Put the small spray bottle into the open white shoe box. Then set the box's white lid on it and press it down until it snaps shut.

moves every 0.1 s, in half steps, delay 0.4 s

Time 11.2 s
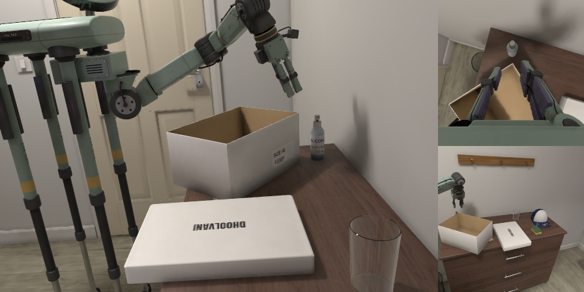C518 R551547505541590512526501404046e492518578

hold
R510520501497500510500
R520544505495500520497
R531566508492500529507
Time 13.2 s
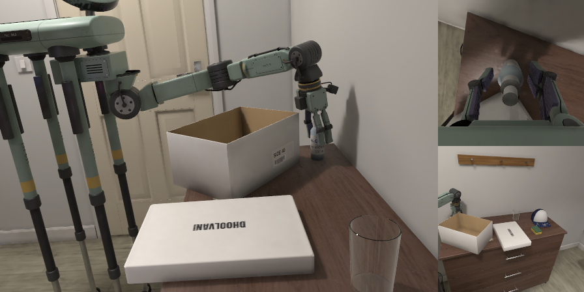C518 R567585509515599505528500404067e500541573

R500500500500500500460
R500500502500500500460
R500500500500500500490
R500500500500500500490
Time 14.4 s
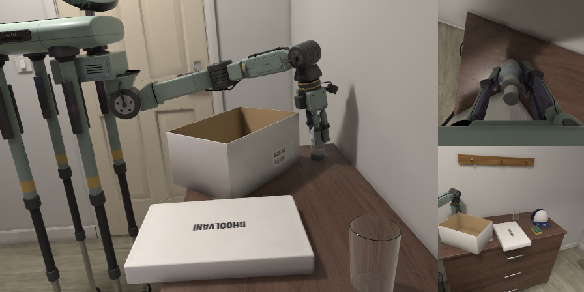C518 R567584509515599504528500404039e500541574

R492392497503500488500e483440491
R490384499503500486500e481436491
R488382497505500486500e477438485
R482386495505500486500e477440483
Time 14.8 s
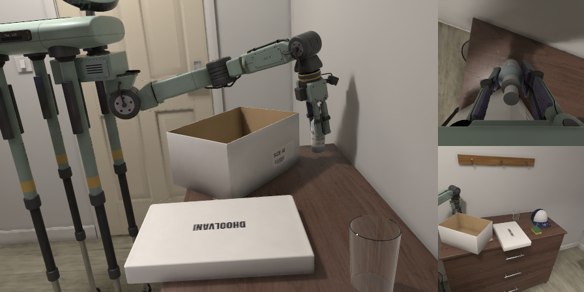C518 R567573509517598505528500404039e499536571

R469392492503502488500e475444490
R441414490502506496500e478454507
R413444485500508504500e485468523
R395476485499508510500e492484535
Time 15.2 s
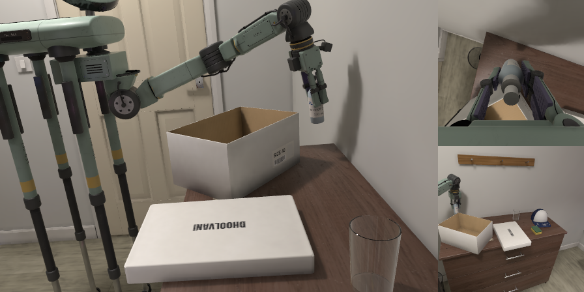C518 R565549509527596508528500404039e494523569

R385494483499510514500e496496536
R383502483497510516500e500502530
R387504483497510516500e501504522
R405504486499508516500e501504512
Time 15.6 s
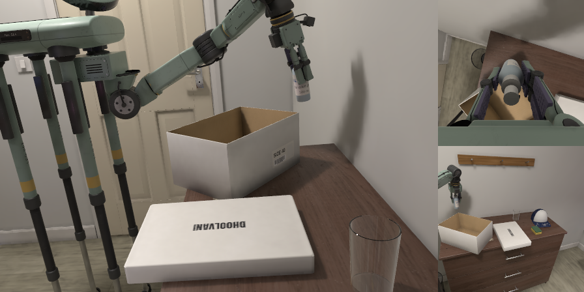C518 R551537506529596507524500403039e491516571

R427502489499508512500e502504506
R458502495499504508500e502504504
R484502499e500502502
hold
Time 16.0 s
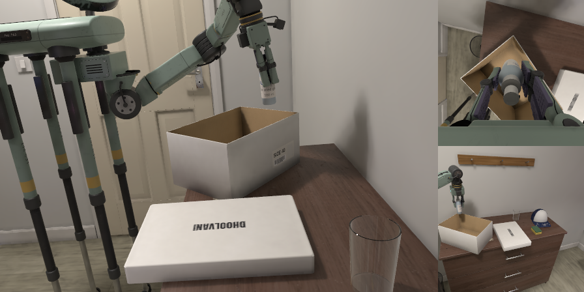C518 R528537503520598503517500401039e491515578

hold
R500532500
R500566500
R502592500e518544525
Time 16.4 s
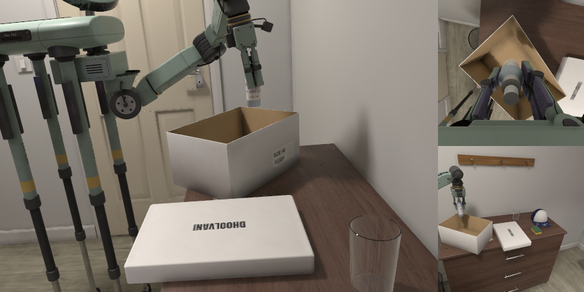C518 R520537502516599502515500401039e491516579

R500600498e518546525
R498604500e517550523
R498604500e515552521
R500598500e513550517
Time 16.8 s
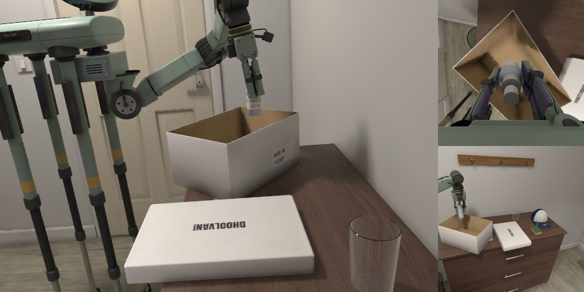C518 R520546502516599502515500401039e492519581

R500582500e511542511
R500560500e507530510
R500544500e504522508
R500536502e503516508
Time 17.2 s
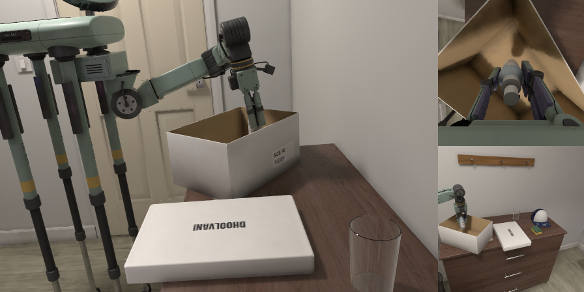C518 R520568501516599503515500401039e496530586

R500532500500500500527
R500520500
hold
R498500500
